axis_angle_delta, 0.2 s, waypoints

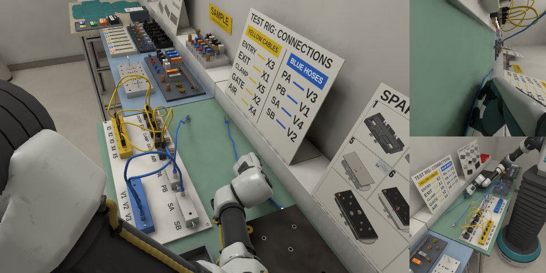R 407 -537 853, 37 -62 -70, 86 51 0, 9, tips 18 30 106, 18 64 108, 6 44 74, -10 40 66, -21 39 59. Base. Camera -151 -354 1480, 77 -4 -64, -5 -100 0

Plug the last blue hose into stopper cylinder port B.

position: -1.3 4.0 0.0; rotation: 0.15 0.78 -0.61 0.8; gripper: 0.9; thumb: 0.1 -0.1 0.0; index: 0.0 0.1 0.0; middle: 0.0 0.0 0.0; ring: 0.0 0.0 -0.1; little: 0.0 0.0 0.0
base: 0.0 0.0 0.0
